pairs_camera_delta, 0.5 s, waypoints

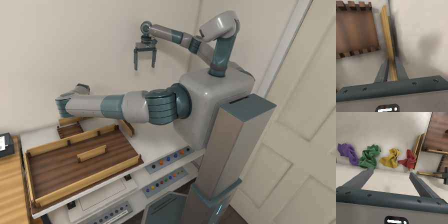R -164 -317 1297, -12 82 56, -80 25 -54, 128. L -600 20 1306, -32 59 74, -51 -77 39, 23. Base. Camera 855, 12 -82 -56

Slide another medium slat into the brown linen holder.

R: position x=+0 y=+0 z=+0 rotation rx=+0.0 ry=+0.0 rz=+0.1 | L: position x=+5 y=+13 z=-3 rotation rx=+0.2 ry=+0.0 rz=+0.2 grip=-12 | base forward=+0 left=+0 turn_left=+0.0
